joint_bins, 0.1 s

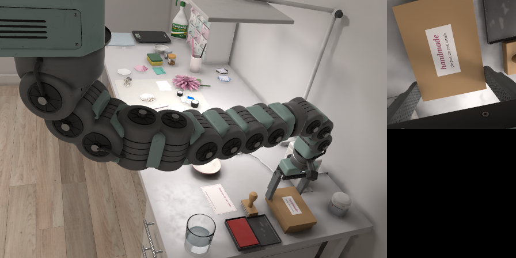R joints 26 28 -18 1 2 -30 99, 773 37 54, -1 10 -99, -100 0 1, 105. Torso joints 283. Base. Camera 96 -648 851, 35 75 -56, 93 -33 14

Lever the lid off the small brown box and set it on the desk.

130 127 128 130 130 126 127 229 128 128 128 128
